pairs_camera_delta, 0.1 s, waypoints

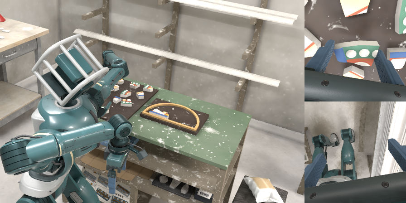R -116 256 1198, -8 86 50, -21 47 -85, 110. L -284 -103 2279, -8 86 50, 75 38 -53, 71. Base. Camera 1965, 8 -86 -50

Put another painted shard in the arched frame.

R: position x=+0 y=+0 z=+0 | L: position x=+123 y=+34 z=-78 rotation rx=+2.4 ry=-30.7 rz=-17.7 grip=-10 | base forward=+0 left=+0 turn_left=+0.0
